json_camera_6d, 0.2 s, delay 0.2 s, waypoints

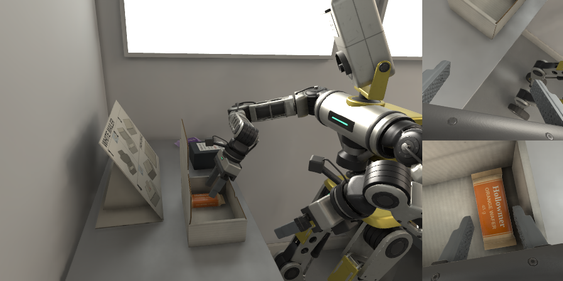R 0 153 897, -51 82 26, -18 -39 90, 54. L 189 172 595, -40 49 77, 80 -21 56, 110. Base. Camera 551, 3 -92 -39
{"right": {"position": [0.000, 0.153, 0.897], "rotation": [-0.843, -0.411, -0.347, -0.180, -0.392, 0.902], "gripper": 0.054}, "left": {"position": [0.189, 0.172, 0.595], "rotation": [-0.434, -0.844, 0.314, 0.805, -0.207, 0.556], "gripper": 0.110}, "base": [0.000, 0.000, 0.000]}

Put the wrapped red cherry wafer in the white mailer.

{"right": {"position": [-0.018, 0.076, 0.897], "rotation": [-0.846, -0.407, -0.345, -0.179, -0.394, 0.902], "gripper": 0.054}, "left": {"position": [0.188, 0.172, 0.594], "rotation": [-0.435, -0.844, 0.314, 0.805, -0.208, 0.556], "gripper": 0.110}, "base": [0.000, 0.000, 0.000]}
